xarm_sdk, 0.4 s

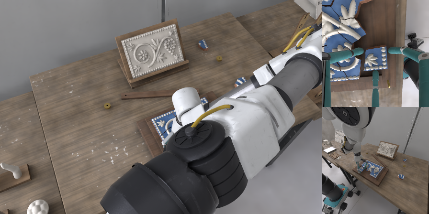R 223 -406 45, 0 0 -100, -61 79 0, 66, tips 0 -38 199, 35 21 199, -34 20 199. Base. Camera -50 -49 997, 40 -37 -84, -68 -74 0
arm.set_servo_cartesian([223.2, -406.4, 45.2, 179.9, -0.1, -142.6])
arm.set_gripper_position(321)
arm.move_thumb(0.0, -38.4, 199.2)
arm.move_index(35.1, 20.6, 199.3)
arm.move_middle(-33.5, 20.0, 199.4)
base.move(0.0, 0.0, 0.0)

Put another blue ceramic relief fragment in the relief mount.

arm.set_servo_cartesian([222.7, -405.8, 57.5, 179.9, 0.0, -142.6])
arm.set_gripper_position(319)
arm.move_thumb(0.0, -39.0, 199.2)
arm.move_index(33.9, 19.5, 199.3)
arm.move_middle(-34.4, 20.4, 199.5)
base.move(-0.1, 0.0, 0.0)
